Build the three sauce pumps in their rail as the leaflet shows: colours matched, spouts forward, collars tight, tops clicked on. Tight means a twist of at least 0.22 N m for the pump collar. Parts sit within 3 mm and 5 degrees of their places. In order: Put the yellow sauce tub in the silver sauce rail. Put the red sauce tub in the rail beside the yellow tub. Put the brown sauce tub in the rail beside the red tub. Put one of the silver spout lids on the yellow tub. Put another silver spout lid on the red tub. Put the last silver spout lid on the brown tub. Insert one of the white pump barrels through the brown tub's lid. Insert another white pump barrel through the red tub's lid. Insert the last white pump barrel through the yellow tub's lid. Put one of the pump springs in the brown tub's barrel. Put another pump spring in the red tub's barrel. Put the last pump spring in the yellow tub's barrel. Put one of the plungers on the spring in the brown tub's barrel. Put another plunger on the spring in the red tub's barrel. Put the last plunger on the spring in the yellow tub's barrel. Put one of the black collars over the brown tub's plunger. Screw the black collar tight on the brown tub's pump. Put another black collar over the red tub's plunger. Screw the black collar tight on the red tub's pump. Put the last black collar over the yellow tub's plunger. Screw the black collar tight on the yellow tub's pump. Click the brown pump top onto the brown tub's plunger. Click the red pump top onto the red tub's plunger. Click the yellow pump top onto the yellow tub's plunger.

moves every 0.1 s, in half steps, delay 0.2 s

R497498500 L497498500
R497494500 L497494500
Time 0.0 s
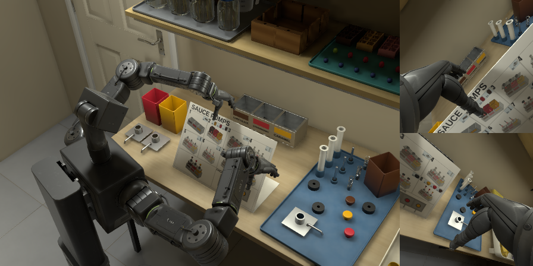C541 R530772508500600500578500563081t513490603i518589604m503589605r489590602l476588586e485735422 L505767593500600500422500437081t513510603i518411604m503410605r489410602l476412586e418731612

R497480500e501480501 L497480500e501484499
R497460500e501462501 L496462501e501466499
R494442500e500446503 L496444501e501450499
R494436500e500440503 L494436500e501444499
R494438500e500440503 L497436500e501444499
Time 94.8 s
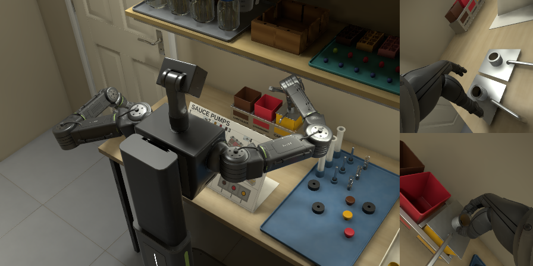C541 R578796634499600500546500589028t513518604i520558605m506559605r491536547l482536542e582760539 L406823654501600500407501462081t513511603i520411604m505410605r491466556l482467550e353774580

hold
hold
hold
hold
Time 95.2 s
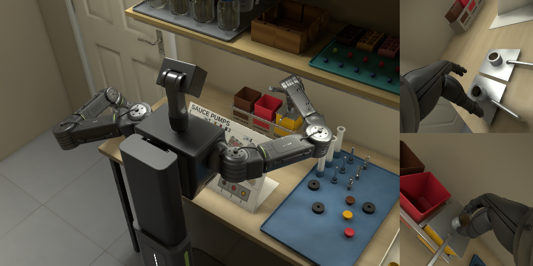C541 R578796634498600500546500589028t513518605i520558605m506559605r491536547l482536542e582760539 L406823654501600500407501462081t513511603i520411604m505410605r491466556l482467550e353774580

hold
Rt502515496i498493498m500493498
Rt501504500i500498500m500498500
Rt500499500i500501500m500501500
Rt500499500i500501500m500501500
Rt500499500i500502500m500502500
Rt500498500i500502500m500502500
Rt500494500i500507500m500507500r500500501l500499501
Rt500492500i500509500m500508500r500498505l500498504
Rt500495500m499506500r500499504l500499503
Rr500498504l501499505
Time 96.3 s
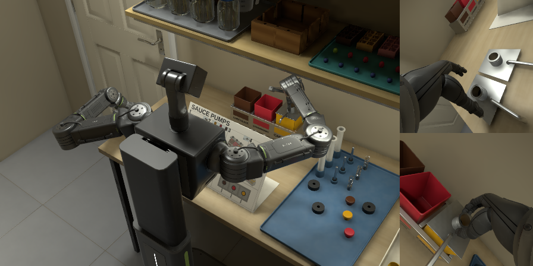C541 R578796634499600500546500589040t513512605i520564606m506565605r491536547l481535543e582760539 L406823654501600500407501462081t513511603i520411604m505410605r491466556l482467550e353774580

Rr500500504l501500503
Rr500500504l500500502
Rl500500501
Rl500500501
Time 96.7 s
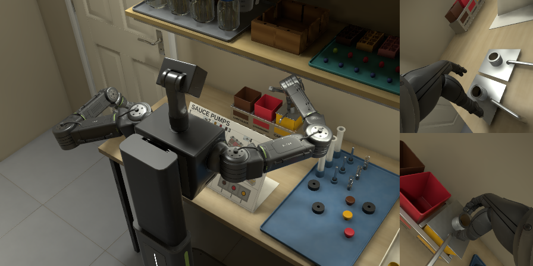C541 R578796634499600500546500589048t513509605i520570606m505569605r491534553l482534548e582760539 L406823654501600500407501462081t513511603i520411604m505410605r491466556l482467550e353774580

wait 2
R500488493502498503500
R501474490505496509500
R504456484507494517500l500499501
R505444481510492522500
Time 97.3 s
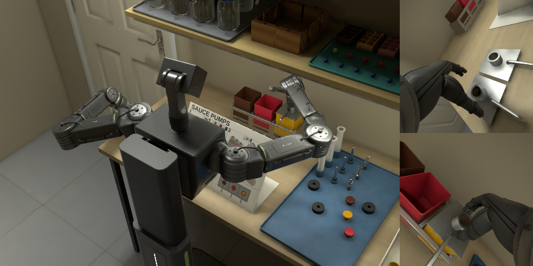C541 R578796634497600501545500589048t513509605i520570606m505569605r491534555l482534549e582760539 L406823654501600500407501462081t513511603i520411604m505410605r491466556l482467550e353774580

R506440478511490523500
R504444479511490523500l501500500
R503454482508492518500
R502466487506494515500
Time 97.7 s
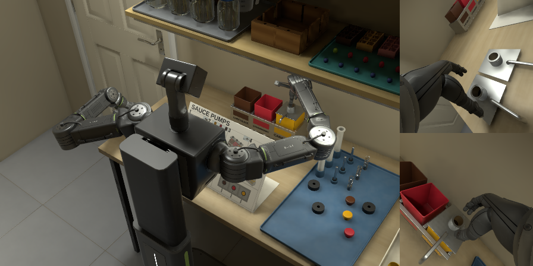C541 R579787632486599506541500591048t513509605i520570606m505569605r491534555l482533550e584759535 L406823654501600500407501462081t513511603i520411604m505410605r491466556l482467550e353774580

hold
hold
hold
hold
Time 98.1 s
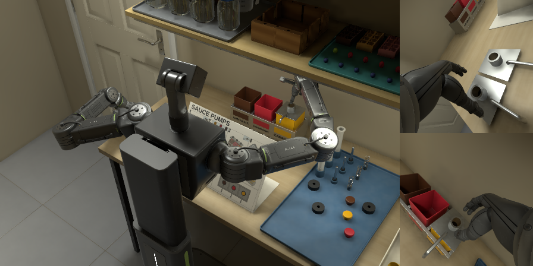C541 R579781630478597509538500593048t513509605i520570606m505569605r491534555l482533550e585759532 L406823654501600500407501462081t513511603i520411604m505410605r491466556l482467550e353774580

R501498495
R511500484503502501500e505494485
R530504464504506502500e510490457
R554510434505510509500e516486424
R573516404507514512500e517486390
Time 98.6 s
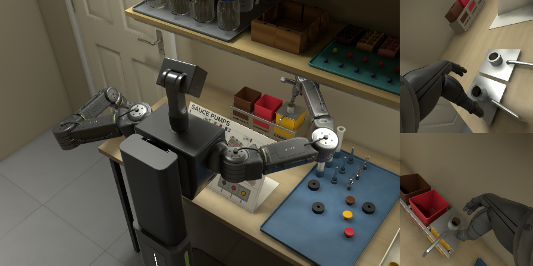C541 R579781629478597509538500592048t513509605i520570606m505569605r491534555l482533550e585758531 L406823654501600500407501462081t513511603i520411604m505410605r491466556l482467550e353774580

R587524375510520517500e510486362 Le499500503
R590526352514528524500e497488340
R584528335517534529500e480492324
R574528325522538534500e461498319
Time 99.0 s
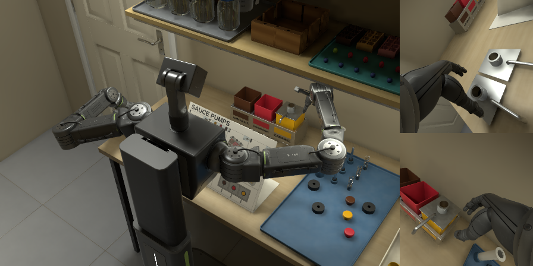C541 R592785613472595516547499588048t513509605i520570606m505569605r491534555l482533550e587756514 L406823654501600500407501462081t513511603i520411604m505410605r491466556l482467550e353774580

R558528327525540534500e446504325 Le501502502
R544528338527542535500
R528524358528540532500
R517520386525534527500
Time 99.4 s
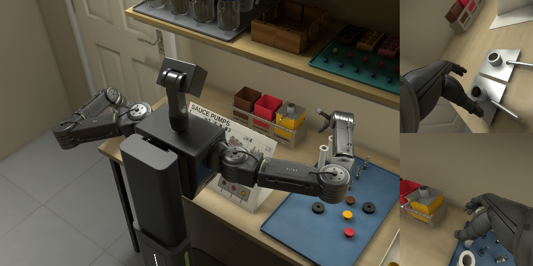C541 R603789586461585536565498576048t513509605i520570606m505569605r491534555l482533550e583755485 L406822653501600501407501463081t513511603i520411604m505410605r491466556l482467550e353773580

R508512419518526519500e448512426 Le501500502
R504508451512516512500
hold
R500502493502502503500
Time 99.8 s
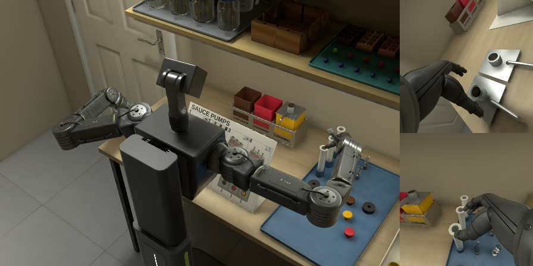C541 R606792568458572555579499561048t513509605i520570606m505569605r491534555l482533550e572757465 L406822653501600501407501462081t513511603i520411604m505410605r491466556l482467550e353774580

hold
hold
hold
hold
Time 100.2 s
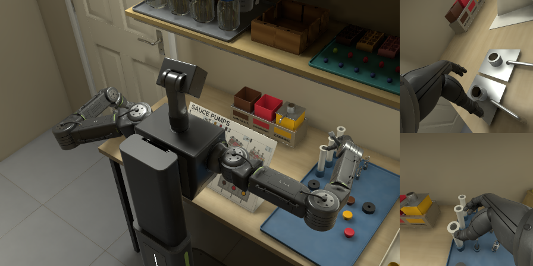C541 R607792566458571557580500560048t513509605i520570606m505569605r491534555l482533550e570758462 L406822654501600501407501462081t513511603i520411604m505410605r491466556l482467550e353774580

hold
R498500501
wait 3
L500506500t500496501i500507501m500505500
L500512500t500490501i500512501m500510500
L498522501t500489501i500513501m500512500
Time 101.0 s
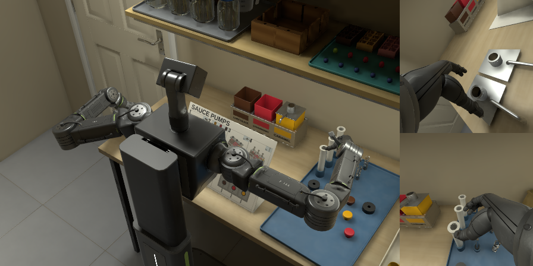C541 R607792567458571557580500560048t513509605i520570606m505569605r491534555l482533550e570758462 L406822654501600501407501462081t513510603i520411604m505410605r491466556l482467550e353774580

L498528501t500487500i500511500m500512500
L498532501t500488500i500504500m500512500
L499534503t500495500i500503500m500505500
L499530503i500499500
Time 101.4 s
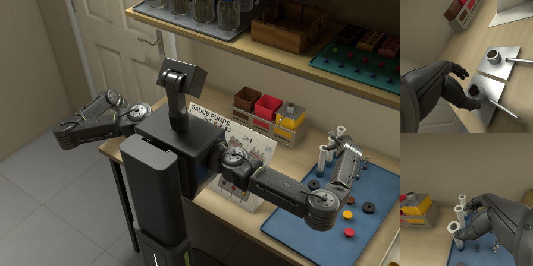C541 R607792567458571557580500560048t513509605i520570606m505569605r491534555l482533550e570758462 L406826654501600500407501462058t513496605i520427606m505425605r491466556l482467550e353775580

L498526501t500493500i500504500m500502500r500500499
L498522501t499498500i500501500r500501500
L498516501t500496500i500501500r500501500
L500510500498500501500t500501500i500501500r500500501
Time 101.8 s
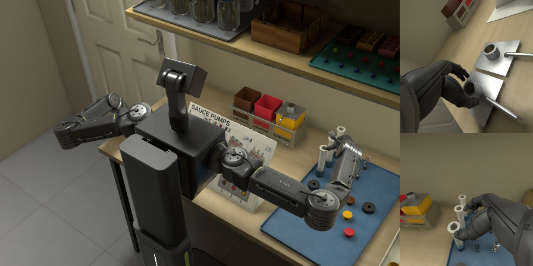C541 R607792567458571557580500560048t513509605i520570606m505569605r491534555l482533550e570758462 L406831654501600500407501462048t513490605i520429606m505430605r491466555l482467550e354775581

Li500502500r500499500
hold
hold
Lt500498500i500502500m500503500
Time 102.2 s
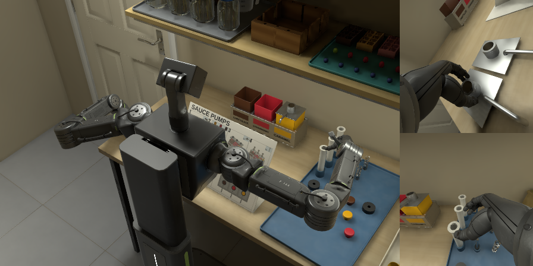C541 R607792567458571557580500560048t513509605i520570606m505569605r491534555l482533550e570758462 L406833654500600500407500463046t513490605i520431606m505431605r492466556l482467550e354775582

Lt500495500i500505500m500505500
Lm500505500
Lt500496500i500505500m500505500
Lt500496500i500506500m500505500
Lt500496500i500506500m500505500
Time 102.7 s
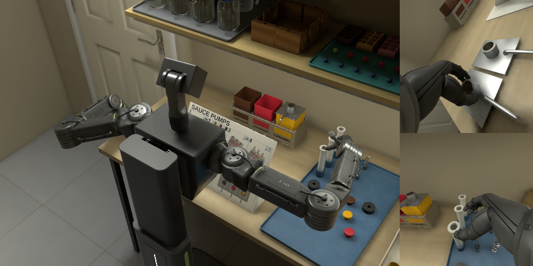C541 R607792567458571557580500560048t513509605i520570606m505569605r491534555l482533550e570758462 L406833654500600500407500463037t513486605i520435606m505436605r492466556l482467550e354775582

Lt500501500i500506500m500506500
Li500502500m500506500
Lt500489498i499506498m500504498r500500499
Lt502477494i499509497m500506496r500500497l500500498
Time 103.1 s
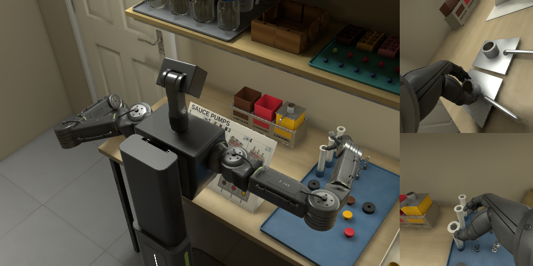C541 R607792567458571557580500560048t513509605i520570606m505569605r491534555l482533550e570758462 L406833654500600500407500462032t513485605i520441606m505441606r492466556l482467550e354775582

Lt502476494m500506497l501500498
Lt502479495i499509498
Li498511497m500509497r500500498l501499498
Lt502480495r500500498
Lt502479494i498512497m499510497r500500498l500500498
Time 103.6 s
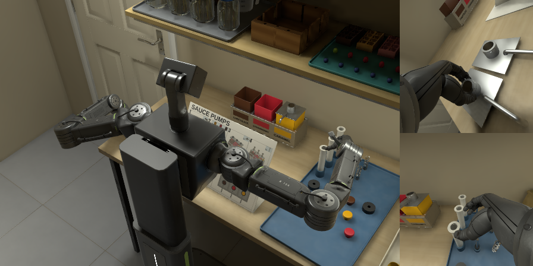C541 R606792567458571557580500560048t513509605i520570606m505569605r491534555l482533550e570758462 L406833654500600500407500462028t513482604i520441605m505441605r492466552l483467548e354775582

Lr500500498l500500498
Lt502478494r500500498
Li499513497r500500498l500500498
Lt503477493m500510496r500499498
Lt503476493l500499498
L500498500i498513496r500499499
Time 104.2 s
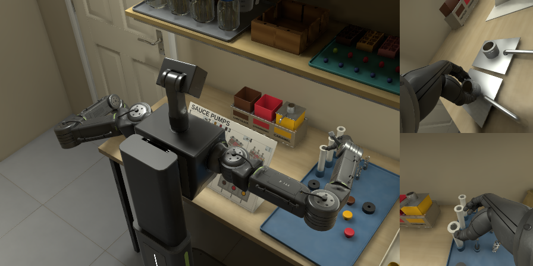C541 R607792567458571557580500560048t513509605i520570606m505569605r491534555l482533550e570758462 L406833654500600500407500463028t513482604i520442606m505442605r492466549l482466544e354775582

Lt502475492m500510496r500499499
Li498514496
Lt503474492m500511496
hold
Lt503473491
L499488498i498515496e500504496
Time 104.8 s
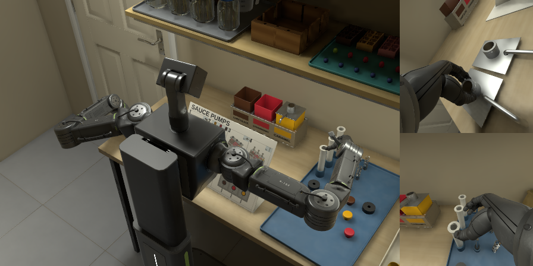C541 R606792567458571557580500560048t513509605i520570606m505569605r491534555l482533550e570758462 L406833654500600500407500462027t512482604i521442605m505442605r492464547l482465543e354775582

L500468500e499500494
L510446501e497494499
L526430505e497486511
L548426511
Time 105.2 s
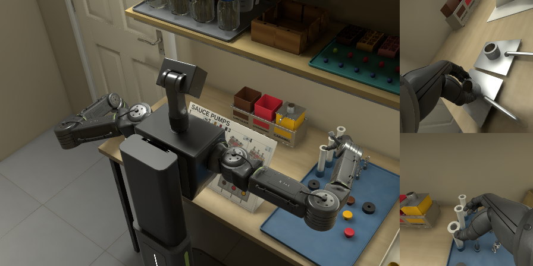C541 R606792567458571557580500560048t513509605i520570606m505569605r491534555l482533550e570758462 L406830655500600500407500462027t513482604i521442606m505442605r492464547l482465543e354776582

L570430517500498500500
L587438521
L595442523500496500500
L599442526e516480586
